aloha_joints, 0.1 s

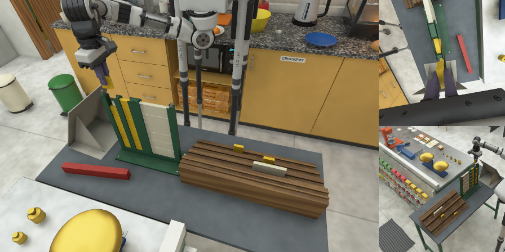R joints 69 110 -71 87 -70 109 -65, 710 -190 384, 0 0 -100, 100 0 0, 11. Torso joints 685. Base. Camera 1222 302 803, -65 -27 -71, -32 95 -6
[1.206, 1.917, -1.237, 1.518, -1.219, 1.902, -1.140, 0.10, 0.685, 0.000, 0.000, 0.000]

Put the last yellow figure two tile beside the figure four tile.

[1.222, 1.890, -1.254, 1.548, -1.241, 1.878, -1.141, 0.00, 0.685, 0.000, 0.000, 0.000]
